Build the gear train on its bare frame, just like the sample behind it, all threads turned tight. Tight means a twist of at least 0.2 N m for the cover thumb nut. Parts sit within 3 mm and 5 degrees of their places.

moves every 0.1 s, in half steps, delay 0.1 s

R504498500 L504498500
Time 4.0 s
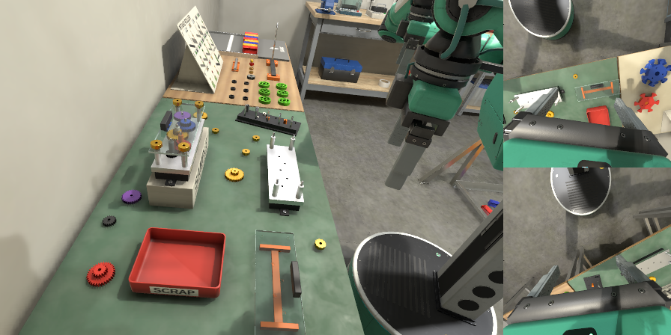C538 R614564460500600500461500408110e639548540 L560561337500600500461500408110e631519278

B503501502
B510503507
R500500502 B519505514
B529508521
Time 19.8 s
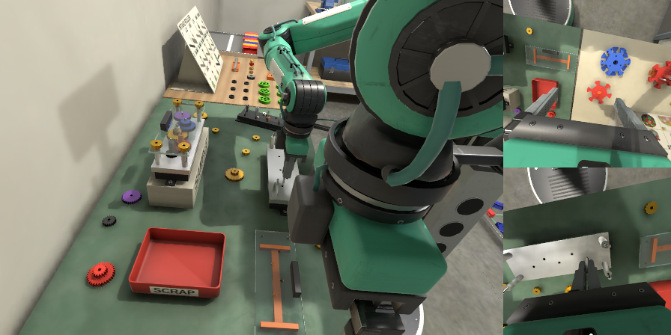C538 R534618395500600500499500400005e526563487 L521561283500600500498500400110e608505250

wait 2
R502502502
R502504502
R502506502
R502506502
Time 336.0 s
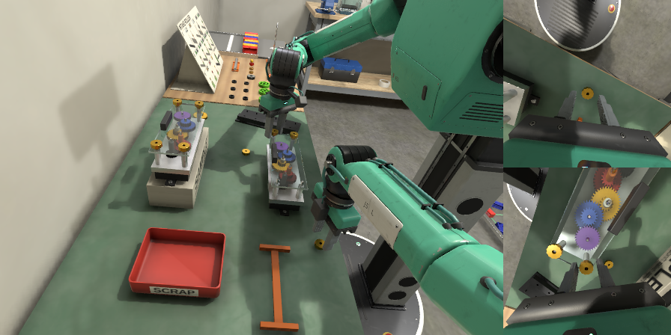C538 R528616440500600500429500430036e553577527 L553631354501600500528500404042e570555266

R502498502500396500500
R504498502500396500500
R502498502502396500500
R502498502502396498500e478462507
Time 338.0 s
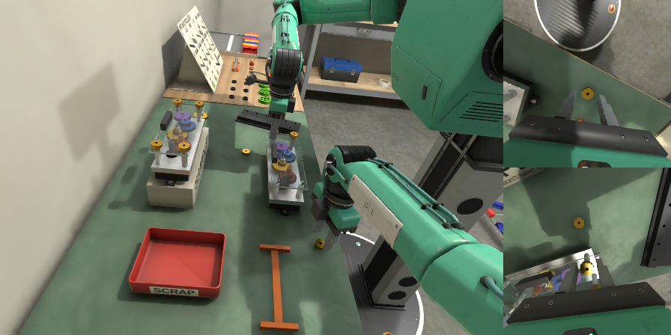C538 R528616440500600500506500600036e537544531 L553631354501600500528500404042e570555266

R502498500500396500500e486468492
R502500498500396500500
R502500500500406500500
R502498502500426500500
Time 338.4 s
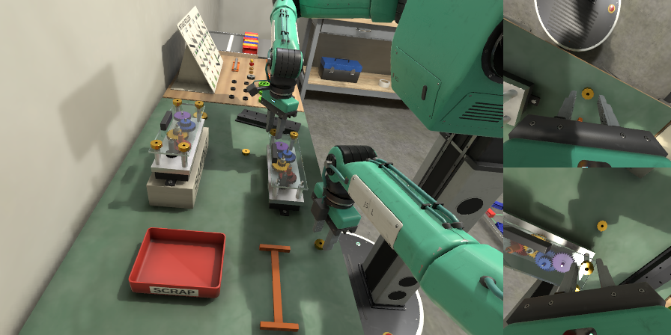C538 R528616439500600500435500576036e534538529 L553631354501600500528500404042e570555266

R504498502500452500500
R502498502500478500500
hold
hold
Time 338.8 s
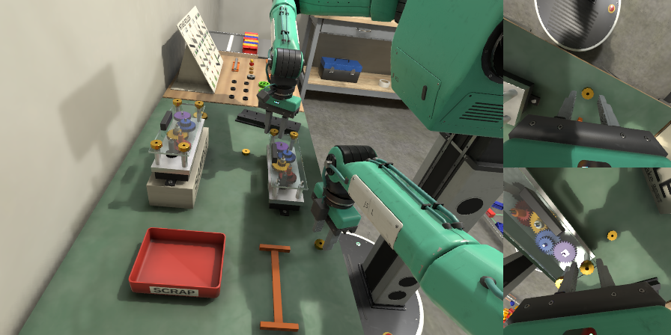C538 R528616440500600500411500546036e534535529 L553631354501600500528500404042e570555266

hold
R502500500500500500485
hold
hold
hold
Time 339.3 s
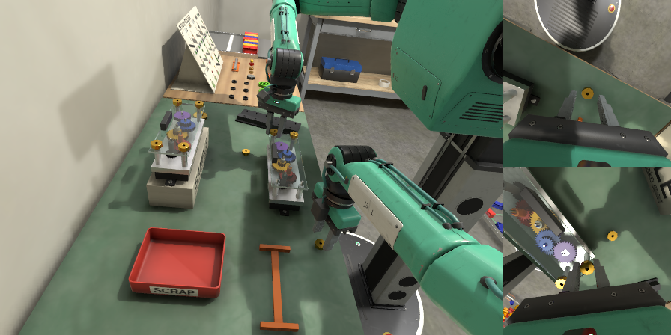C538 R528616439500600500411500546026e534536528 L553631354501600500528500404042e570555266

R502498502500510502500
R502498502500524502494
R500498502500548500500
R500498502500578500500
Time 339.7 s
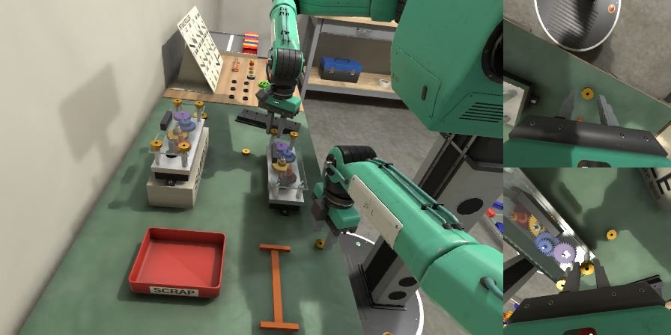C538 R528616439500600500415500553025e534536529 L553631354501600500528500404042e570555266

R500498502500598500500
R500498502500606502500
R500498502500606502500e508522504
R500498502500606502500e508520504
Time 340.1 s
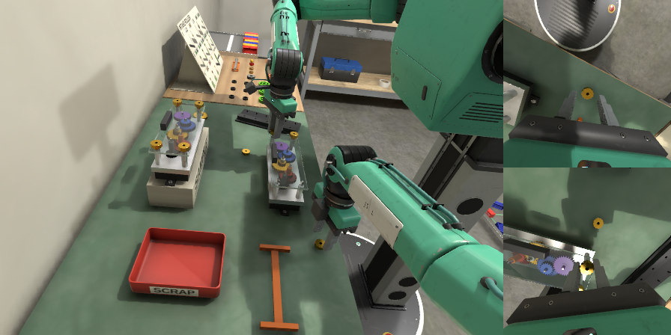C538 R528616439500600500465500594025e536541530 L553631354501600500528500404042e570555266

R500498502500606500500
R500498502500604500500
R502498502500604502500
R502498502500606502500
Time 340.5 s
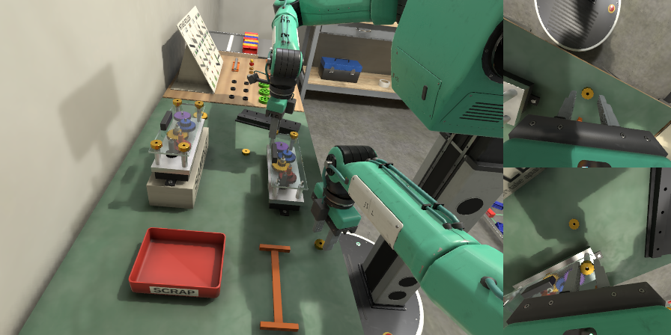C538 R528616440500600500540500592025e538547531 L553631354501600500528500404042e570555266

R502498502500606500500
R502498502500604500500e510524500
R502498502500604502500e510524500
R500498502500604500500e512526500
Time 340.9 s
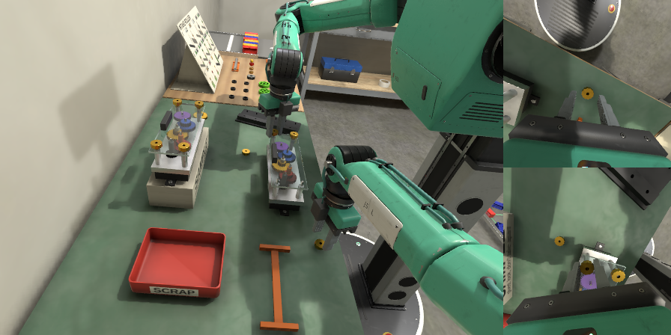C538 R528616440500600500593500537025e541553531 L553631354501600500528500404042e570555266

R500498502500606500500e514528500
R500498502500606502500e514528498
R500498502500606502500e514530498
R500498500500604500500e514532498
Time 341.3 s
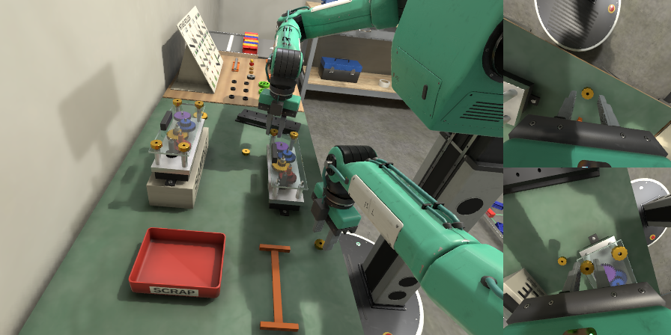C538 R528616440500600501592500461025e544559531 L553631354501600500528500404042e570555266

R502498500498604500500e516532496
R502498500498606502500e516532496
R502498500500604502500
R502498500500604500500
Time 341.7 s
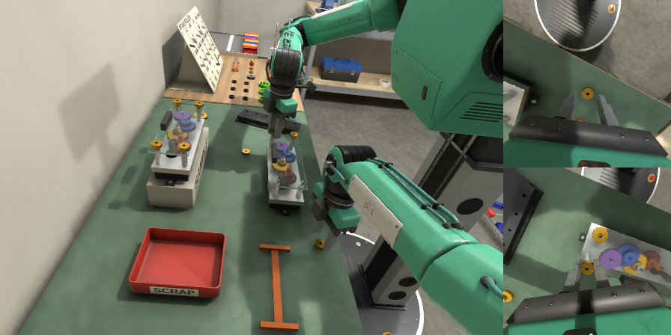C538 R528616440500600500539500408025e547566530 L553631354501600500528500404042e570555266

R502498500498606500500
R500498500500606502500
R500498500500604502500e518532489
R500498500498604500500e520530489
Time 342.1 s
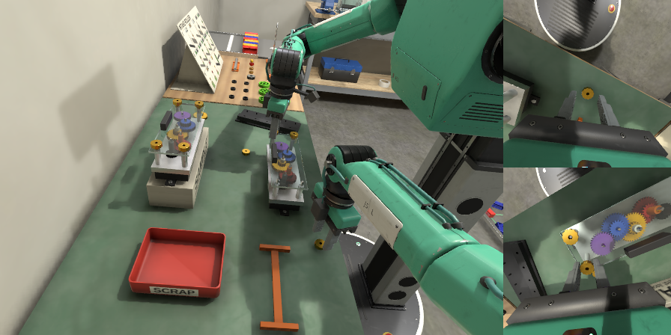C538 R528616440500600501464501407025e551574528 L553631354501600500528500404042e570555266

R500498502498606500500e522534487
R500498502500606502500e522538485
R500496502500594502500e520534483
R500496500500574502500e516526486
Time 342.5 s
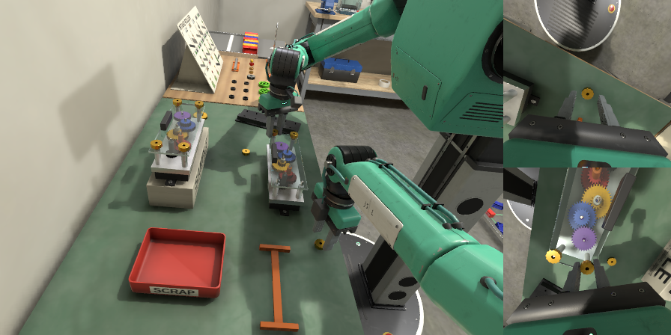C538 R528616439500600500413500450025e556581526 L553631354501600500528500404042e570555266

R500496500500548500515
R500496500500520500511
hold
hold
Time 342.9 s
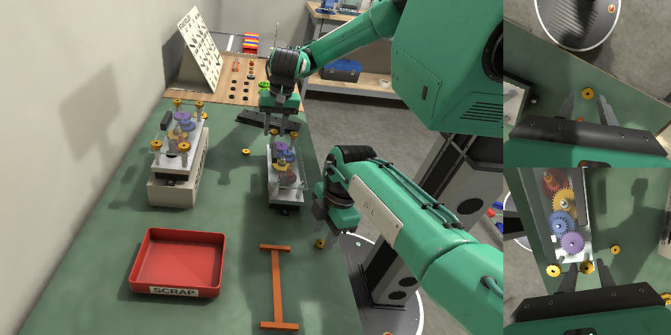C538 R528616439500600500400500496039e558585524 L553631354501600500528500404042e570555266

R504500500500492500500
R504500502500476500500
R502500502500450500500
R502498500500422500500
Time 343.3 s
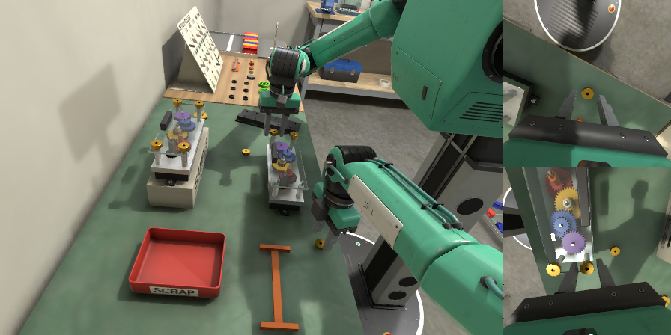C538 R528616439500600500401500488036e558584524 L553631354501600500528500404042e570555266

R502498500500404500500
R504498502500396500500e475458519
R502498502500394500500e477456519
R502498502500396498500e478460515
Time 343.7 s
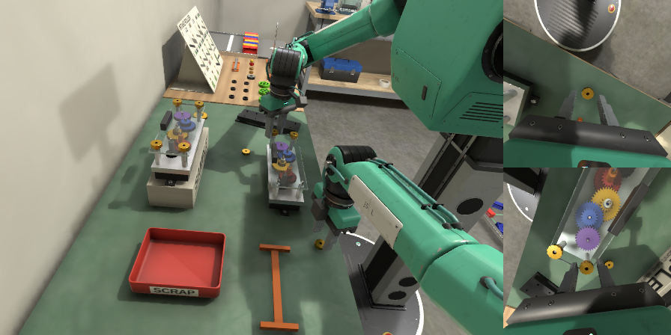C538 R528616439500600501429500430036e553577527 L553631354501600500528500404042e570555266

R502498502500396498500e480462511
R500498502500396500500e480464511
R500498500500394500500
R502498500500394498500
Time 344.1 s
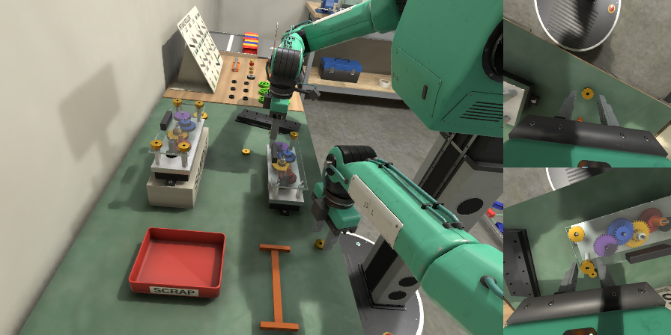C538 R528616440500600501498501400036e549569530 L553631354501600500528500404042e570555266

R502498500500396498500
R502498500500396500500
R502500500500396500500
R502498502500394500500e482464505
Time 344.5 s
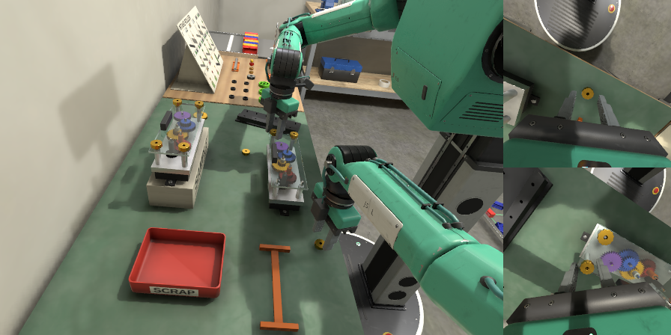C538 R528616440500600501569500427036e545563531 L553631354501600500528500404042e570555266

R502498502500394500500e482464503
R502498502500396500500e484468502
R504498502500396500500e488470500
R502498502500396500500
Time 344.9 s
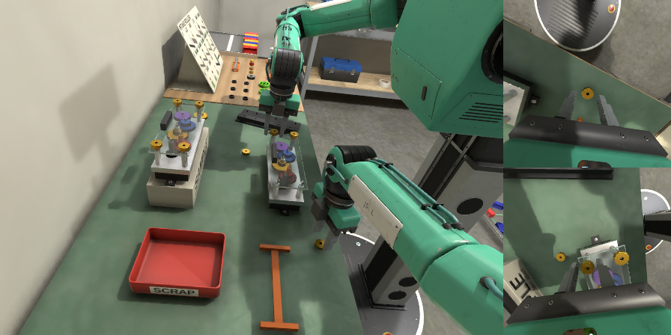C538 R528616440500600501600500496036e542556531 L553631354501600500528500404042e570555266

R502498502500394500500
R504500500500394500500
R502496500500396500500
R502496500500396500500
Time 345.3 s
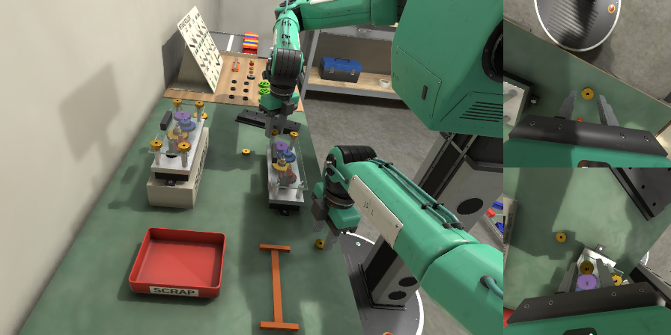C538 R528616440499600500574500567036e539550531 L553631354501600500528500404042e570555266

R502498502500396500500
R500500502500394500500e486468494
R500500500500394500500e484466492
R502498498500396500500
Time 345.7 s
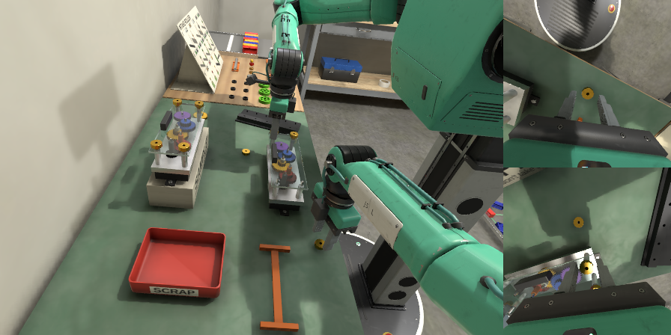C538 R528616440500600500506500600036e537544531 L553631354501600500528500404042e570555266

R502498500500394500500
R502498502500394500500
R502498502500406500500
R502498502500428500500
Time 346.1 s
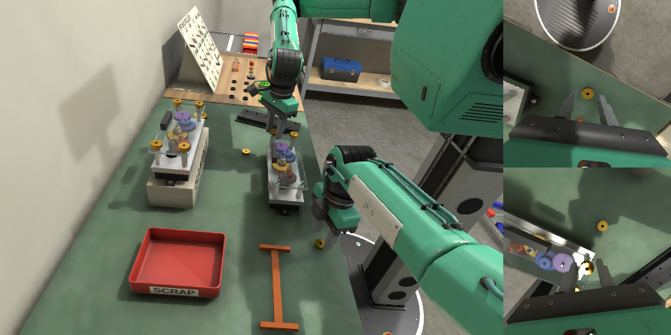C538 R528616439500600500434500575036e534538529 L553631354501600500528500404042e570555266

R502498502500454500500
R502498500500480500500
hold
R502500502500500500500
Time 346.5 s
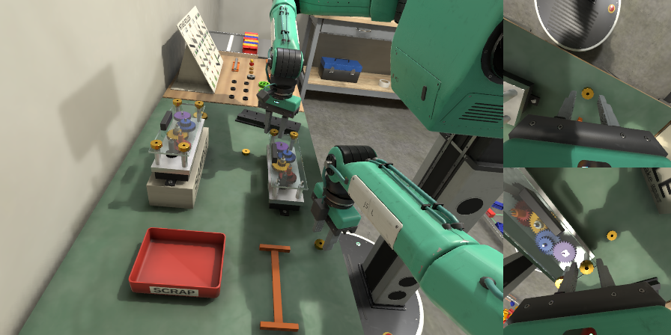C538 R528616439500600500411500546036e534535529 L553631354501600500528500404042e570555266

R502498502
hold
R502498500500500500485
hold
hold
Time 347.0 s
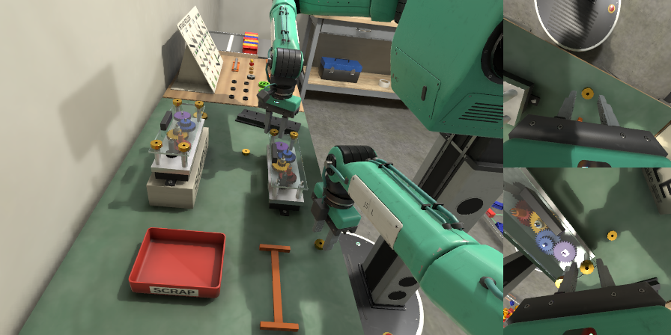C538 R528616439500600500411500546027e534535529 L553631354501600500528500404042e570555266

hold
R502498502500508500500
R500498502500524500494
R500498502500550500500
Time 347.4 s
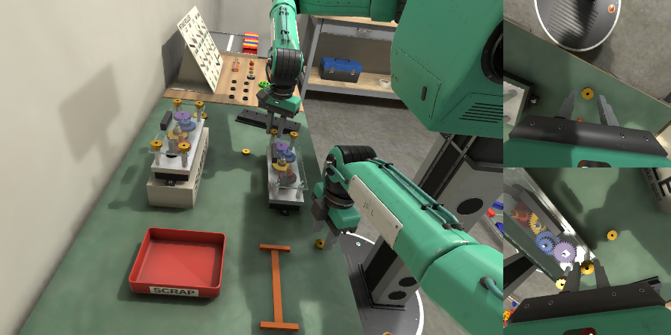C538 R528616439500600500413500550025e534536529 L553631354501600500528500404042e570555266

R502498502500578502500
R502498502500598502500
R502498502500604500500e508520506
R500498502500604500500
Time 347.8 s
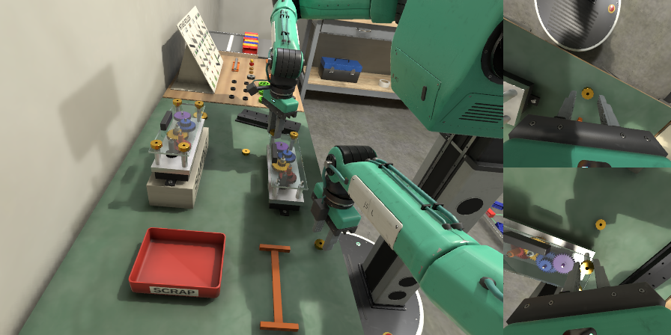C538 R528616439500600500456500590025e535540530 L553631354501600500528500404042e570555266

R500500502500606502500
R500500502500606502500
R500498502500606500500
R500498502500606500500
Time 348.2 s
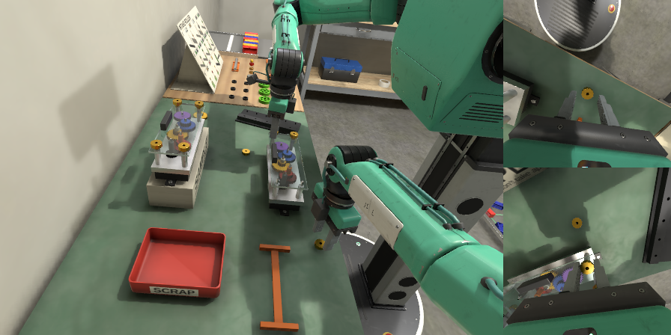C538 R528616440500600500531500595025e537545530 L553631354501600500528500404042e570555266

R500498504500604502500
R500498504500604502500e512522504
R500498504500606502500e512522502
R500498504500606500500e512526502
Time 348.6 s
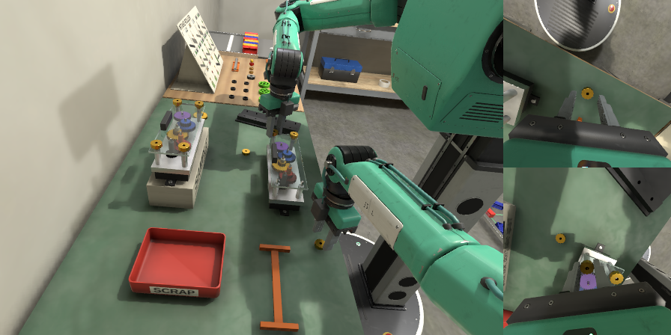C538 R528616440500600500589500546025e540551531 L553631354501600500528500404042e570555266

R500498504500604500500e512528502
R500498504500604502500e514528500
R500498504500604502500e514528500
R500498504500606500500e514530498
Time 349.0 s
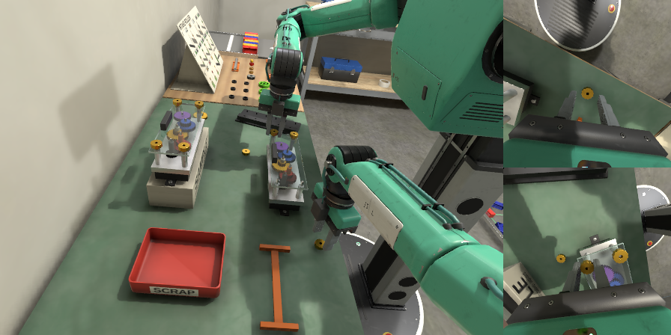C538 R528616440500600500596500471025e543557531 L553631354501600500528500404042e570555266

R502498504500606500500e514532498
R502498504500606500500e516530496
R502498502500606500500e516530496
R502498502500604502500
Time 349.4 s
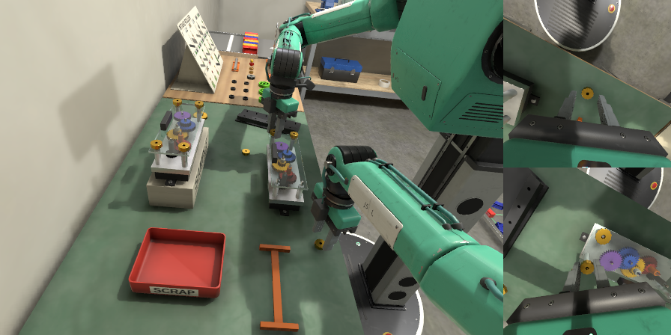C538 R528616440500600500548500412025e546564531 L553631354501600500528500404042e570555266

R500496502500604502500
R500496502500606500500
R500496502500606500500
R500498502500604502500e518530491
